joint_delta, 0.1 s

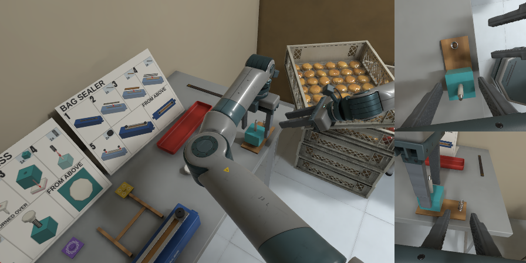R joints 73 49 -86 130 -152 65 -112, 641 -131 87, 73 32 -60, 41 -91 0, 43. L joints 86 8 -83 72 84 -95 -2, 680 -22 74, 0 0 -100, -92 -40 0, 77. Torso joints 673. Camera 180 427 782, 63 -28 -72, -51 -85 -11

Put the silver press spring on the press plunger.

L523500514499516476500500
